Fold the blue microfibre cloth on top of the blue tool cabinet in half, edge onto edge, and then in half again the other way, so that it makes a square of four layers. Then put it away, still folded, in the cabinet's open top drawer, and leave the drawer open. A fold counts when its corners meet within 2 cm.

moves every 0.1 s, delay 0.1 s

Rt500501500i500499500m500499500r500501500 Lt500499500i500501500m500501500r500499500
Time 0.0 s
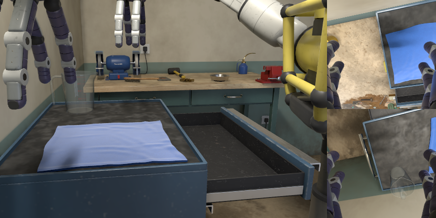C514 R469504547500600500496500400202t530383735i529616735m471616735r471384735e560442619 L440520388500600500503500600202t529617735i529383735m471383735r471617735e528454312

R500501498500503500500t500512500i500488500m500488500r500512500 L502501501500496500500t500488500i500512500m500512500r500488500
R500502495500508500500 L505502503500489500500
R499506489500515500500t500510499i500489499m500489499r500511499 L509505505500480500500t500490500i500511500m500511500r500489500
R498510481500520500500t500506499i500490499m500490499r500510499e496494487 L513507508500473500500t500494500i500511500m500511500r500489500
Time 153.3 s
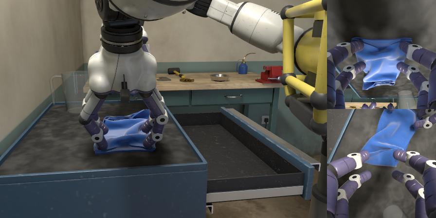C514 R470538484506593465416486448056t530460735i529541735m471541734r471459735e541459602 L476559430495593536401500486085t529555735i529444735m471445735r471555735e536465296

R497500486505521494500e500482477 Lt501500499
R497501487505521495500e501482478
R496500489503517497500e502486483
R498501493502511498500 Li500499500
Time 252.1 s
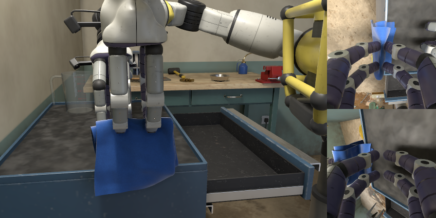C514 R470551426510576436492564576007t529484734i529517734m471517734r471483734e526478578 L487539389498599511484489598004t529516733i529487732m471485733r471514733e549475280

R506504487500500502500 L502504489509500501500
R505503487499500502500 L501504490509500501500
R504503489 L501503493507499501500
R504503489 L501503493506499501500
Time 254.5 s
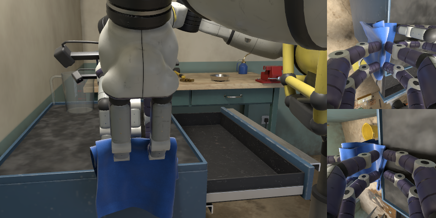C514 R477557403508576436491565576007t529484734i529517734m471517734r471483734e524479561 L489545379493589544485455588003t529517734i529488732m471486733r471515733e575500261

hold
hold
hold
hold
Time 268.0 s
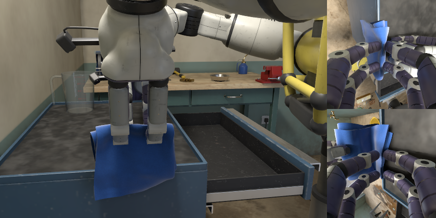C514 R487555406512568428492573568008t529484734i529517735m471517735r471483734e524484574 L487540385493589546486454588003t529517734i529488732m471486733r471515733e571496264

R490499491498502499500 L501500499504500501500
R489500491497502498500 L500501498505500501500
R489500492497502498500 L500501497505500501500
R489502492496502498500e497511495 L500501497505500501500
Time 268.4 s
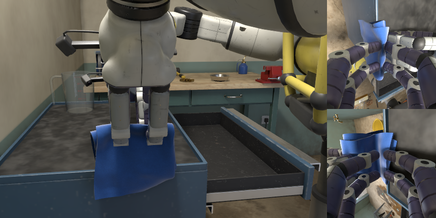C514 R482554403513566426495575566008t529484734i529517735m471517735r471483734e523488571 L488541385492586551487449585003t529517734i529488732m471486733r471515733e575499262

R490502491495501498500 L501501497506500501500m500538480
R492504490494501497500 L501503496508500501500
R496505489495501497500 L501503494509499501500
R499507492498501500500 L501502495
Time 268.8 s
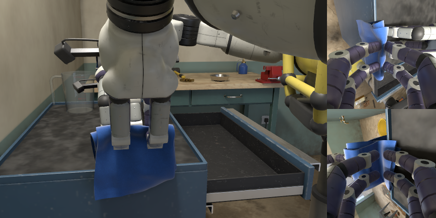C514 R479555398515560421499580561008t529484734i529517735m471517735r471483734e521495569 L488541383491580559487441579003t529517734i529488731m471486733r471515734e581504259

R501509496502501504500 L501500497
R501507500505500504500 L500501499499500500500
R501504502506499503500 L500501499497500500500
R500505502507499502500 L500501498496500499500
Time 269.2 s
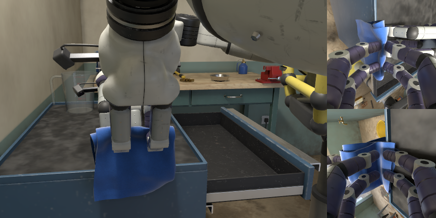C514 R479558398512564425496576564006t529484734i529516734m471516734r471483734e522492566 L488542382490580559487441579003t529517734i529488731m471486733r471515734e582505259

R500504503507499503500 L500501499495500499500
R500503504506499503500 L500502497495500499500
R499502504505499503500i500503501m500503501 L501503496494500499500
R499502504505498502500 L501504495494500499500
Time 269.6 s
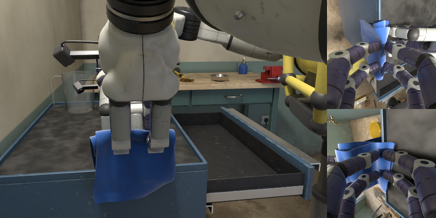C514 R479560400511571430492571570006t529484734i529515734m471515734r471483734e522486563 L488543381492585553486447584003t529517734i529488731m471486733r471515734e579503260

R500501504m500503501 L501505494494500499500
R500501503503499500500i500504502m500503501 L500505494494500499500
R499501502 L501504495495500499500
R499501501502500500500i500505502m500504501 L501502497
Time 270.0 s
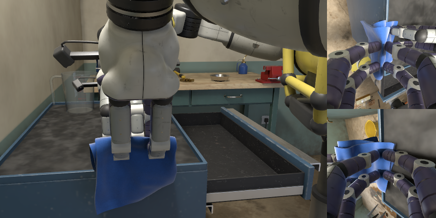C514 R479560401512574433490568573006t529484734i529515734m471516734r471483734e523484561 L489545378493589546486454588003t529517734i529488732m471486733r471515733e577501261

Ri500505502 L500501498498500500500
hold
Ri500506502m500503501
hold
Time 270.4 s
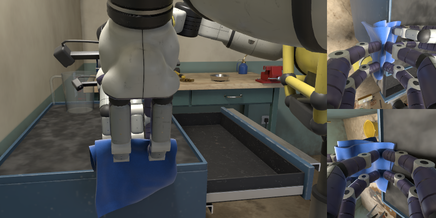C514 R479560401511574434490567574006t529484734i529515734m471517734r471483734e523484561 L489545378493589544486455588003t529517734i529488732m471486733r471515733e576501261

R500501500
Ri500506502
Ri500507502
Rm500502502
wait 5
Rm500502500
hold
Ri500506502
Ri500506503
hold
hold
hold
Ri500507502
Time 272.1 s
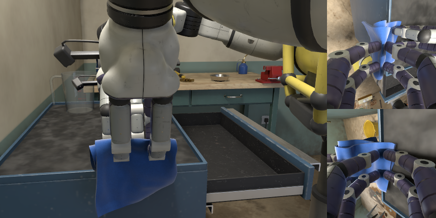C514 R479560401511574434490567574008t529484734i529517734m471517734r471483734e523483561 L489545377493589544486455588003t529517734i529488732m471486733r471515733e576501261

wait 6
Rm500501500
hold
hold
hold
hold
hold
Ri500507501
hold
hold
hold
Ri500506503
hold
R500502500500501500500 L500501498500502499500
R500502499501502500500 L501503495499504499500
R500502499501503500500 L501504492498506499500
R500501499501504500500m500502501 L500504492497506500500
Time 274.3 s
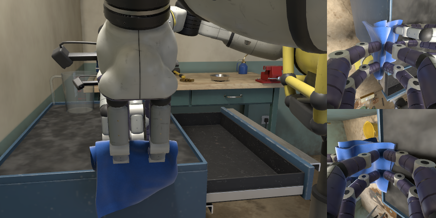C514 R479560401509575435491566574007t529484734i529517734m471517734r471483734e523481561 L489546376496590543490456589003t529517734i529488732m471486733r471515733e576501261

R500501499501504499500 L500504493497506500500
R500502499501504499500 L500504493497507500500e496495502
R500502499501505500500m500501501 L500505493497507499500e494494503
R500501499501505500500 L500505494496506499500t500472486e495494502
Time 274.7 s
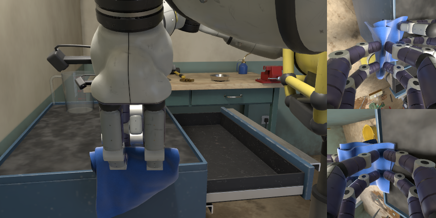C514 R479560400505576435496565576007t529484734i529516734m471517735r471483734e525477560 L489548372500591541499459591003t529517734i529488732m471486733r471515733e574500262

R500501499502506500500 L500505494496506500500
R500502499502506500500e506481494 L500505494496506501500
R501502499502506500500m500501500 L500506494496506500500i500536481
R500502499502506499500 L500507495496506500500
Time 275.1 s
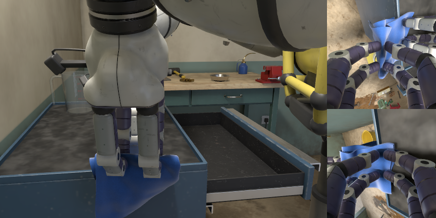C514 R479560400500577437502563577008t529484734i529517735m471517735r471483734e527470558 L490550370503593536507464593003t530517734i529488732m471486733r471515733e572498263

R500502499502504499500 L499505496497505500500
R500502499501502500500
hold
L500500501
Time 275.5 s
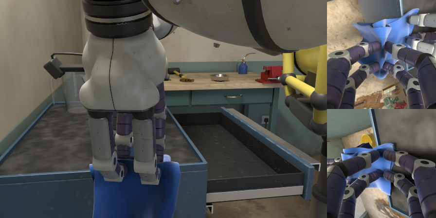C514 R479560400498578438506562578007t529484734i529517735m471517735r471483734e528467557 L490551368505594534511466593003t530517734i529488732m471486733r471515733e571498263

hold
hold
hold
hold
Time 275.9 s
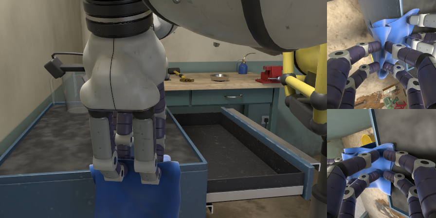C514 R479560400498578438506562578007t529484734i529517735m471517735r471483734e528467557 L490551369505594533511466594003t530517734i529488732m471486733r471515733e571498263

hold
hold
Rm500501500
hold
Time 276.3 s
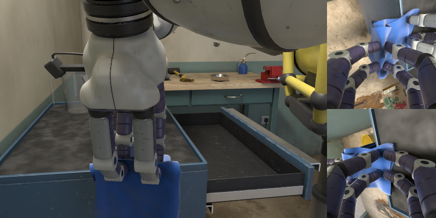C514 R479560400498578438506562578007t529484734i529517735m471517735r471483734e528467557 L490551369505594533511466594003t530517734i529488732m471486733r471515733e571498263

Rm500501500
Rm500500501
hold
hold
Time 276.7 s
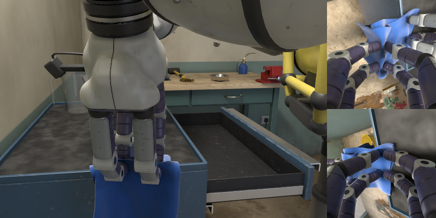C514 R479560400498578438506562578007t529484734i529517735m471517735r471483734e528467557 L490551369505594533511466594003t530517734i529488732m471486733r471515733e571498263

hold
Ri500507503
Rm500501500
hold
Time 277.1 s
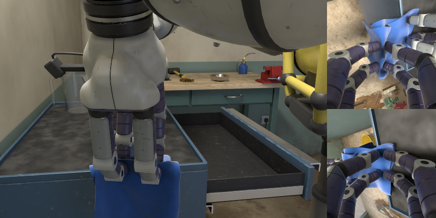C514 R479560400498578438506562578007t529484734i529517735m471517735r471483734e528467557 L490551369505594533511466594003t530517734i529488732m471486733r471515733e571498263

hold
R500502500i500507502
hold
hold
